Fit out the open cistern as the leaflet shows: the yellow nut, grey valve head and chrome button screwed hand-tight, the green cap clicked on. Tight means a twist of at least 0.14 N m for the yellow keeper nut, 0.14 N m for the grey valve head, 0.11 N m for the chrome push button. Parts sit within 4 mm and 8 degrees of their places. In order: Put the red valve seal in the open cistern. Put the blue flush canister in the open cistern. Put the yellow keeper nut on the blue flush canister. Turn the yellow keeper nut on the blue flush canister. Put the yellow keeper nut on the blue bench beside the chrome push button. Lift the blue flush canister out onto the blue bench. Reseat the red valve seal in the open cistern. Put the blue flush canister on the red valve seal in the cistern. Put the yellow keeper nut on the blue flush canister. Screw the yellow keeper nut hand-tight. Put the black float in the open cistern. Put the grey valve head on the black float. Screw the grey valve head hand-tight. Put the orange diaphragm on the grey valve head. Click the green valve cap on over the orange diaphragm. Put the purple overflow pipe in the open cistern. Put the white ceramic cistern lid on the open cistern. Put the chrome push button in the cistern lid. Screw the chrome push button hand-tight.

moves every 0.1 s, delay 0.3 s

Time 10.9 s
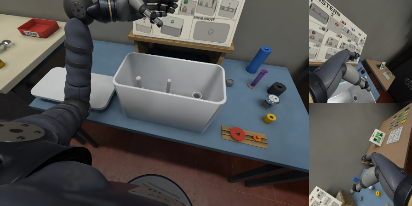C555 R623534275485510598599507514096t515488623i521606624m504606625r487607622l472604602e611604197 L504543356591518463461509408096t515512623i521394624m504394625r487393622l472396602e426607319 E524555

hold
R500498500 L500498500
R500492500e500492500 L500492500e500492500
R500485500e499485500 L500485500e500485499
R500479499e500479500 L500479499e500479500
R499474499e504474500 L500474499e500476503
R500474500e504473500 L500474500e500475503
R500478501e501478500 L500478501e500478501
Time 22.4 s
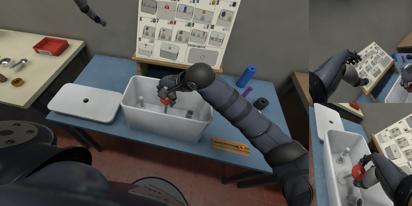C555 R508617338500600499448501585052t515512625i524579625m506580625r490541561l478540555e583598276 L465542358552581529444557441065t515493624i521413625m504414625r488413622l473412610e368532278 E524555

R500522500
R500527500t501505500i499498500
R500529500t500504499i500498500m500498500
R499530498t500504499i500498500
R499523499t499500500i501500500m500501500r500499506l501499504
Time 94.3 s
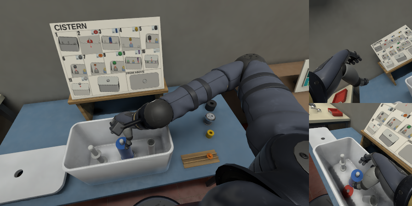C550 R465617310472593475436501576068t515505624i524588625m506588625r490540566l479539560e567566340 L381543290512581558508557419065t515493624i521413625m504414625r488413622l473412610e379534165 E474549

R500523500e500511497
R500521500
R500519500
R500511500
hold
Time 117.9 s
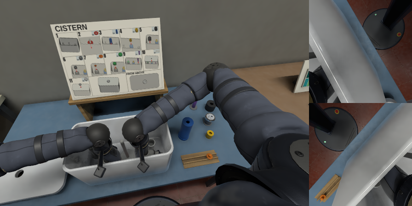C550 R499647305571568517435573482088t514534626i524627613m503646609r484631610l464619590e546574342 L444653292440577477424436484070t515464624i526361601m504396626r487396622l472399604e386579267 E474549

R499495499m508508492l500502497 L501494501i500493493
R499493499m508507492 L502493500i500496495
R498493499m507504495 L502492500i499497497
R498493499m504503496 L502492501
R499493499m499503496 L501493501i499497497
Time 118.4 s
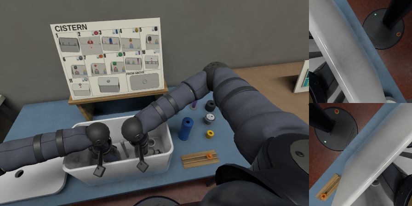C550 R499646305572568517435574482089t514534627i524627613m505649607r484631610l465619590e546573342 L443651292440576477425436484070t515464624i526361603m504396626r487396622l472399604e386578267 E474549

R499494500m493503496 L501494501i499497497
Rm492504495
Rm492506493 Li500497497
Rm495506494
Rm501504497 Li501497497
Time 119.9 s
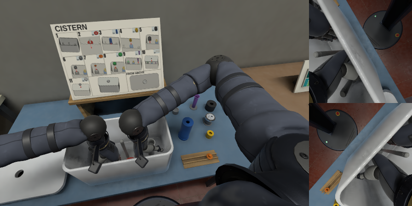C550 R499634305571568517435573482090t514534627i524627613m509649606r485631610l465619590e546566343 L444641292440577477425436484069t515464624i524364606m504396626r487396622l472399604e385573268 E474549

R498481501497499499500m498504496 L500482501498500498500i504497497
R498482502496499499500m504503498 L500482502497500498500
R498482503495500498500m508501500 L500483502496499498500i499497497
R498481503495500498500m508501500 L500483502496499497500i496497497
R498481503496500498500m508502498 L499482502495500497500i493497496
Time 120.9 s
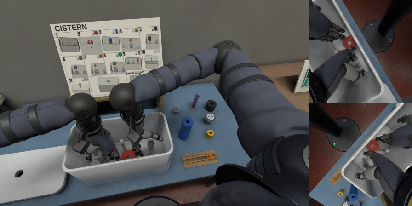C550 R498615306575566510438574474089t514534627i523627613m510647608r485631610l465619590e547557344 L443623293445577469421440491068t515464624i521365605m504396626r487396622l472399604e383564268 E474549

R497482502496500498500m492506494 L500483502495500498500i508493493
R498482502496500498500m497507492 L500483502496500497500i506494493
R498483502495500498500m503508492 L500484503496499497500i501493492
R497485502496500499500m508508492l499502498 L499486502496499497500i494494494
R498491501497499500500m508507493 L500491502i494494493
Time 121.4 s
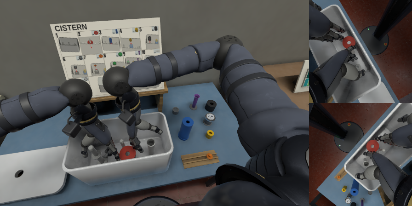C550 R497605308578562505442575468089t514534627i523627613m497647608r485631610l465620590e546554344 L443614294448577463418442496071t515464624i531361601m504396626r487396622l472399604e383561269 E474549

Rm508508492 Li493494494
Rm508507492l500499500 Li493495494
Rm508506494l500499501 Li494493492
Rm506503496l500498502 Li494493492
R498499499m501503496 Li497493492
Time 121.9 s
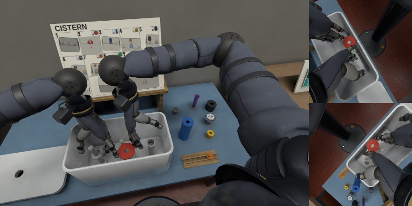C550 R497600309580561502444575464089t514534627i523627613m504648608r485631610l464621588e546553344 L442610295450576459417445499070t515464624i527361602m504396626r487396622l472399604e383560269 E474549

Rm496503496 Li501494493
Rm492504495 L502500500i507497496
Rm492507493 Li507498497
Rm493508492 Li507498497
Rm498508492 Li504498497
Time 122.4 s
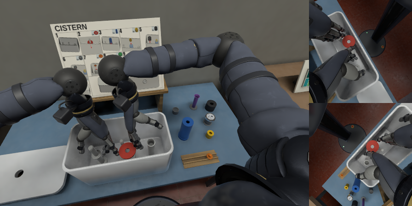C550 R497600309580561502444575464087t514534627i523627613m506643611r485631610l464619590e546553344 L442610295450576459417445498071t515463624i523359600m504396626r487396622l472399604e383560269 E474549

Rm504508492 Li500497497
Rm508508493 Li493498499
Rm508507494 Li493500500
Rm508507493 Li493498498
Rm508505494 Li493494494
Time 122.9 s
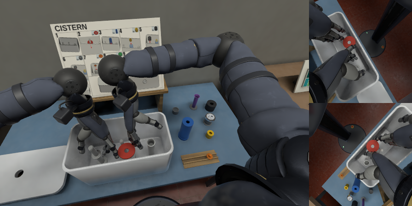C550 R497600309579561502444575464088t514534627i523627613m499647607r485631610l464619590e546553344 L442610295450576459417445498070t515463624i532362602m504396626r487396622l472399604e383560269 E474549

Rm505503496 Li495493493
Rm501503496 Li498493493
Rm495503496 Li503493493
Rm492504495 Li508493493
Rm492507493 Li508493493
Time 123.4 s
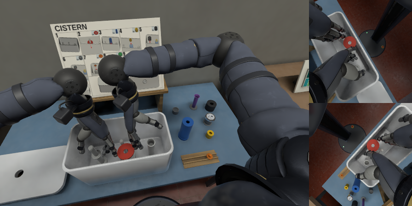C550 R497600309579561502444575464089t514534627i523627613m510648608r485631610l464619590e546553344 L442610295450576459417445498069t515464624i521363604m504396626r487396622l472399604e383560269 E474549

Rm494507492 Li507495494
Rm499508492 Li502497497
Rm506508493 Li496497496
Rm508506495 Li493497496
Rm508506493 Li493497496
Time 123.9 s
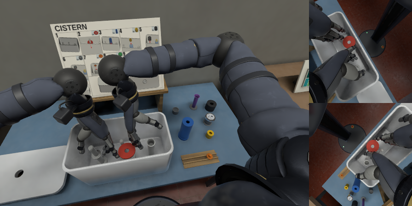C550 R497600309579561502444575464088t514534627i523627613m497647607r485631610l464619590e546553344 L442610295450576459417445498071t515464624i532360601m504396626r487396622l472399604e383560269 E474549

Rm508504495 Li494494493
Rm507505494 Li494494494
Rm505507492 Li495495495
Rm500508492 Li498496496
Rm495508492 Li503495495
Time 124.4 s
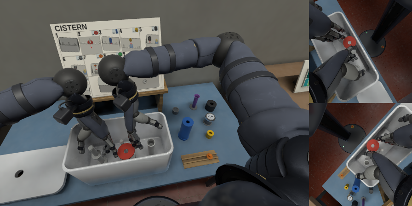C550 R497600309579561502444575464089t514534627i523627613m507647608r485631610l464619590e546553344 L442610295450576459417445498069t515464624i524363603m504396626r487396622l472399604e383560269 E474549

Rm492508492 Li508494495
R497500501m492506493 L501499502i508494494
R495501505501500501500m494504495 L498500506501500500500i507494493
R494501508501500502500m500503496 L496500509502500501500i502497497
R494501509501500502500m507503496e501496501 L495501511i496496496e500495501
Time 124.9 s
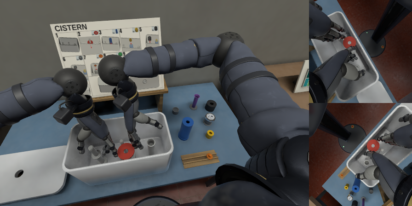C550 R497600309580561502444575464090t514534627i523627613m502649607r485631610l464619590e546553344 L442610295450576459417445498070t515464624i527362604m504396626r487396622l472399604e383560269 E474549

R494502509501500502500m508503496 L495501511502499501500i493496496
R494502509501500502500m508504496 L495500511i493497496
R493502509501500502500m508506494 L495500511502499501500i493497496
R493501510501500502500m506505495 L495500511i494497496
R493501510502500502500m503506494 L495500510502500500500i497494494
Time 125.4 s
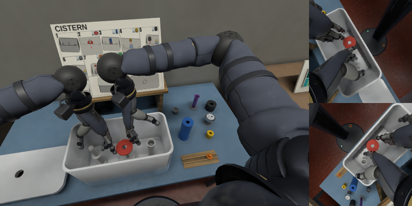C550 R494601313579562503443575466089t514534627i523627613m504647607r485631610l464619590e545552344 L440610299449576461418443497070t515464624i527362604m504396626r487396622l472399604e384559270 E474549

R493501509m497506494 L495500510502500500500i502493493
R494501507m492507492 L496500509502500501500i507493493
Rm492507492 Li508493493
Rm492507492 Li508494493
Rm497507492 Li504494493
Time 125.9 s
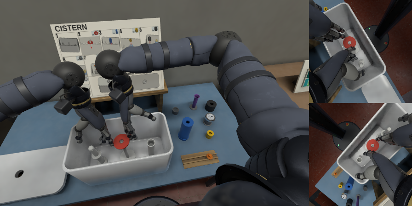C550 R491602318578563505441575468089t514534627i523627613m507648607r485631610l464619590e543552344 L436611305447576463419442495069t515464624i523363604m504396626r487396622l472399604e385559271 E474549

R499500499m504507492 Li498497497
Rm508506494 Li493496496
R499500499500499501500 L501500501i493496496
R499501499m508505495 L501501501i493497496
R499503498m508504495 L502503500i493497496
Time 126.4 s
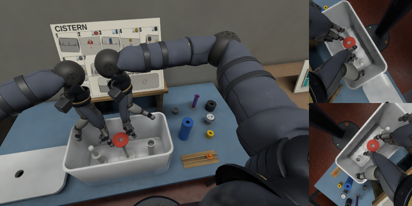C550 R491602319578563505441575469090t514534627i523627613m498650605r485631610l464619590e543552344 L436611305447576463419441496070t515464624i532362603m504396626r487396622l472399604e385559271 E474549

R499504498m507504495 L502504500i494497496
R499504499m503503496 L501504500i498494494
R499504500m498504496 L501504500i503493493
R499505500m492504495 L501505500i508493493
R499505499m492505495 L501505500i508493493
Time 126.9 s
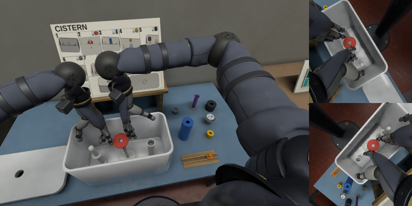C550 R491604319578563505442575468090t514534627i523627613m510649606r485631610l464619590e543553344 L436612306447576463419441495069t515464624i521364605m504396626r487396622l472399604e385559271 E474549

R499506499m492505494 L501506500i508494493
R499507499m497506493 L501507500i503494493
R499507499m503505494 L501507501i496497496
R500507500500500501500m507501499 L501507501i493496496
R501506500m508496505 L501506501i493496496
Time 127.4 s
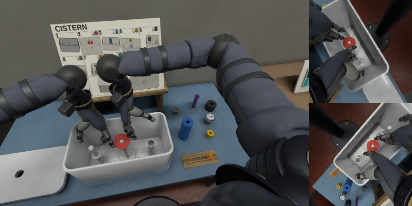C550 R491607319577563505441575468090t514534627i523627613m498650605r485631610l464619590e543555344 L436615305447576463419441495071t515464624i533360601m504396626r487396622l472399604e385561271 E474549

R501504500m508497504 L501504501i493497496
Rm506497504 Li493497496
Rt501500500m502496504 Li494497496
Rm496495505 Li497496495
Rm493498502 Li501495494
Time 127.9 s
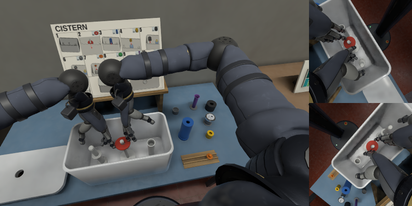C550 R490609319577564505441574468091t514534627i523627613m509651605r485631610l464619590e544556344 L436618306447576463419442495070t515464624i525361602m504396626r487396622l472399604e385562271 E474549

Rm494501499 Li505493493
Rm498503497 Li508495495
Li508495494
R502499501 L501498499
R506497503 L497496497i500494493
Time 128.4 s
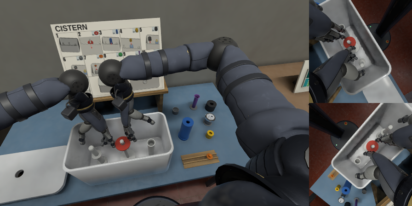C550 R491609319577564505441574468089t515534627i523627613m503648608r485631610l464619590e544556344 L436618306447576463419441495070t515464624i526361602m504396626r487396622l472399604e385562271 E474549

R509491504 L493491496i493496496
R508481504 L492482496i493499500
R506472503 L493472497i494503504
R506466503e506474499 L494466496i498504504e494481497
R506465503e505466497 L495465497i501502502e494480497
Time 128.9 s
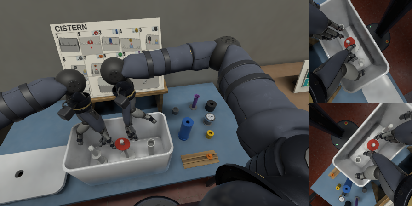C550 R493607320577564505440574468090t515533627i523627613m504649606r485631610l464619590e547554344 L434615304447577463419442495073t515464624i528355595m504396626r487396622l472399604e383560269 E474549

R505469503e505472497 L495469497i502501501e498483495
R504476502e505480497 L496476498
R502488501e502488498 L498488499
hold
R500500500
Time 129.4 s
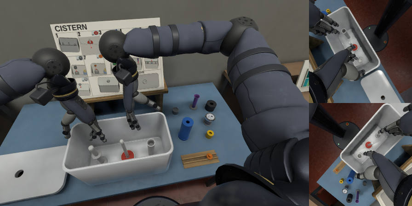C550 R496590322577564505440574468090t515533627i523627613m504649606r485631610l464619590e550540343 L431598303447577464419442495071t515463624i526359600m504396626r487396622l472399604e381551267 E474549

hold
Rt500486499i500456513m502455521r501459512l506469515
Rt499471498i501469512m503447519r504418492l513432504
Rt494464497i500484506m502465509r505420452l513427469
Rt500473498i500507500m500496500r504457447l508457458
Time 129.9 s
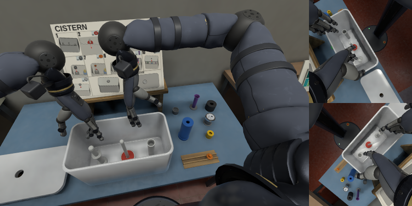C550 R496588322577564505441574468082t515530627i524616619m504638615r485620616l466611597e550539343 L431596303447577463419442495071t515464624i526359600m504396626r487396622l472399604e381551267 E474549

Rt502483498m500505500l502489472
Rt503489498
Rr500500498
Rl501500498
Rr500500499
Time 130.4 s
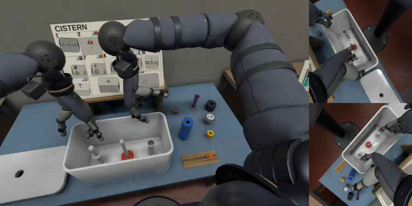C550 R496588322577564505441574468096t515492624i524603625m506606625r490540568l479538564e550539343 L431596303447577463419442495071t515464624i526359600m504396626r487396622l472399604e381551267 E474549

Rl500500498
R503500502499499503500t500507501i500492500m500493500l500501497 L500499499502498497500t500528501i496532521m500517500r500517500l501512505
R512501507497496509500t500512501m500487500l500501498 L500497497506495491500t500530500i495548524
R523505511495493517500t500510501i500493500m500488500 L501495496511490485500i496539517l500508503
R535512514493492525500t500506500i500495500m500495500 L501493498515485481500i498525506
R543519516492494529500t500503500 L499492501518481480500l499497499
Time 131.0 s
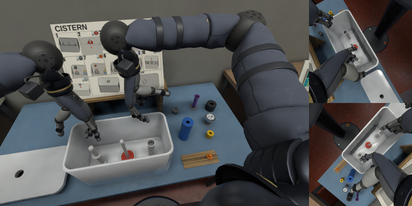C550 R498588323573568506437570465088t515495624i524596625m506599625r490540566l479539560e555541342 L431596302453581465416447490070t515484625i523389620m504410626r487410622l473410609e379552264 E474549

R547526516491499528500t500510501i500494501m500496500r500500498l500500499 L495491505519478482500
R547532516489503525500t500502500i500500501m500498500r499500500l500499500 L491491509518476484500
R544537518486506519500i500501500r500500501l500499500 L487491513518474486500
R539543520483507513500r500500501l500500501 L483491516518473487500e487504455
R532548520482505508500l500501500e511511488 L478491517517473488500
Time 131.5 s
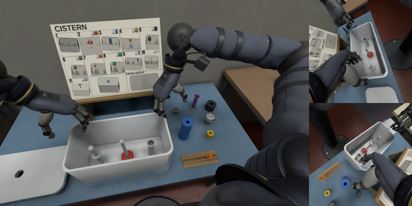C550 R518601331532595496416527454070t515505625i524589626m506591625r490540565l479539559e596554325 L431592305492599485416486448066t515493624i521413626m504413626r487413622l473413610e365558241 E474549

R525547517484503505500e499510500 L475491518517473489500
R515539511490502502500e494510505 L473490518517473490500
R507527505495501501500e495506505 L470490517518474490500
R502512501e497502503 L468489515519475490500
Re499500501 L467488513518477491500
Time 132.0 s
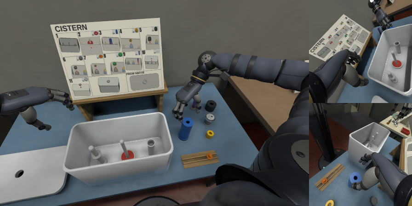C550 R533624339516593467409501458074t515502624i524591625m506591625r490540566l478539560e604561318 L420587315513597519453523415065t515494624i521414626m504413626r487413622l473413610e361560219 E474549

L467487510518479491500
L469488508519481492500
L470488504519484493500
L472488501518486493500
L474489497518488494500
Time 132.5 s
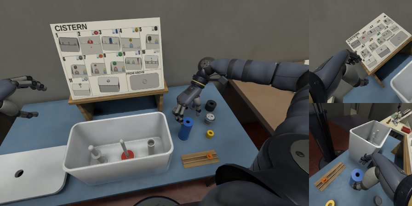C550 R534627339515593466409500458074t515502624i524591625m506591625r490540566l478539560e603561319 L403580323513582556495557418065t515494624i521414626m504413626r487413622l473413610e361563204 E474549

L476490494518490495500
L478492490517493496500
L481494487516495497500
L486497484514498498500e510515477
L489500483512500499500
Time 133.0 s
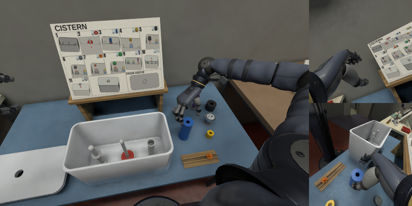C550 R534627339515593466409500458074t515502624i524591625m506591625r490540566l478539560e603561319 L389573322507558581517580442065t515494624i521414626m504413626r487413622l473413610e365571193 E474549

L491504481508502500500
L493509477504504501500
L495512475502505502500
L493515471499506503500
L491521463492507504500
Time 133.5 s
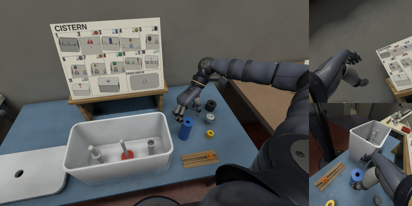C550 R534627339515593466409500458074t515502624i524591625m506591625r490540566l478539560e603561319 L384573312510542590517589457065t515494624i521414626m504413626r487413622l473413610e373583180 E474549

L488524457485508504500e522497465
L485519457480506504500e509471465
L481510460477503503500e501460471
L480496465478499502500e498458478
L480485470481496501500e499468485
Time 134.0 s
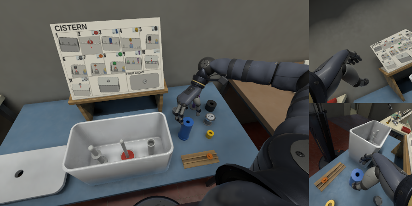C550 R534627339516593466409500458074t515502624i524591625m506591625r490540566l478539560e603561319 L378585292516559579506580440065t515494624i521414626m504413626r487413622l473413610e387590164 E474549

L485478478486496500500e499485494
L489479486492496500500e499495499
L494487494496498500500e498498501
hold
hold
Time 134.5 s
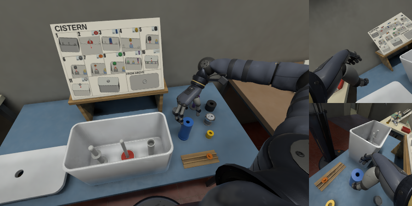C550 R534627339516593466409500458074t515502624i524591625m506591625r490540566l478539560e603561319 L369579276511580559508559419065t515494624i521414626m504413626r487413622l473413610e387578156 E474549

hold
hold
R500508500
R500517500
R500520500
R500519500
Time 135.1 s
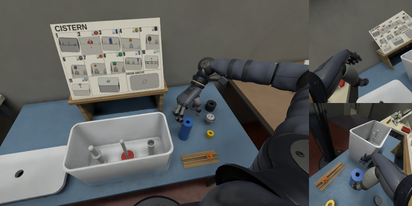C550 R534627339515593466409500458074t515502624i524591625m506591625r490540566l478539560e603561319 L369578276512581558509557419065t515494624i521414626m504413626r487413622l473413610e387578157 E474549

R500518500
R500517499
R500510499
R500503500500500500500
hold
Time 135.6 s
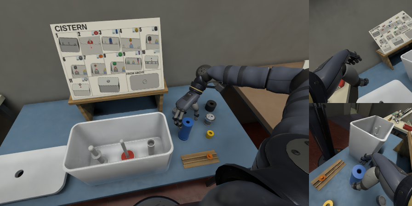C550 R534638339516593466409500458074t515502624i524591625m506591625r490540566l478539560e601565321 L369578276512581558509557419065t515494624i521414626m504413626r487413622l473413610e387577157 E474549

hold
R501501500t500509500i500491500m500491500
R502502500t500513500i500487500m500488500
Rt500512500i500487500m500488500
Rt500511500i500488500m500488500
Rt500509500i500495500m500494500
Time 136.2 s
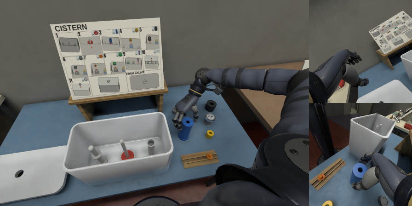C550 R534640339516593466409500458064t515507624i524586625m506586625r490540566l478539560e601565321 L369578276512581558509557419065t515494624i521414626m504413626r487413622l473413610e387577157 E474549

Rt500498500i499500500m500500499
Rt500507499i499497500m500497499r500500499l501500499
Rt501516497i499492499m500492498r500500497l501500497
R500498500t502523495i499489498m500489497
R500489500r500500497l501500497
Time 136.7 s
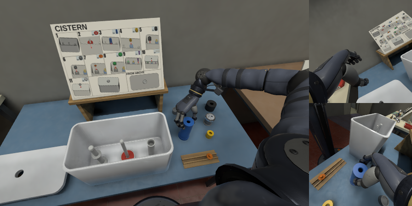C550 R534640339516593466409500458047t515515625i524576625m506577625r490540566l478539560e601565321 L369578276512581558509557419065t515494624i521414626m504413626r487413622l473413610e387577157 E474549

R499477501t501523495i499487497m500487497r500500497
R495462502501502500500r500500497l500500498
R491451502503505499500r500500497l500500498
R488455503504506499500i499488498r500500497l500500498
R488467503504506499500
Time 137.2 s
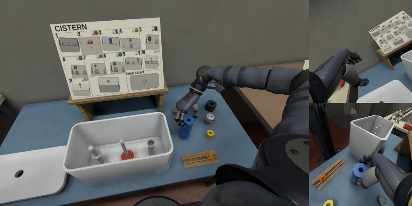C550 R534633339516593466409500458043t515517624i524574625m507576625r490540562l479540556e602562320 L369578276512581558509557419065t515494624i521414626m504413626r487413622l473413610e387577156 E474549

R492482502502504500500r500501498l500501498
hold
hold
Rt502524495r500501499l500501499
R498498501500501500500
